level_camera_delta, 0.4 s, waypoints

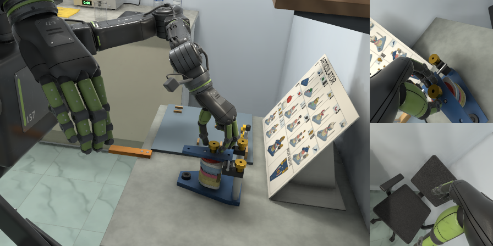R -127 266 457, 0 100 0, 73 0 -68, 96, tips 15 -12 123, 21 106 124, 4 106 125, -13 107 122, -28 104 102. L 109 515 810, 0 100 0, -89 0 46, 30, tips 15 -24 124, 24 -69 125, 6 -70 125, -10 -40 66, -21 -39 59. Base. Camera 645, 3 49 87, 100 -7 0

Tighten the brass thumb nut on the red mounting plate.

R499500499500500500500 L499499499500409499501t500500500i500500500m500500500r500500500l500500500 B500500500
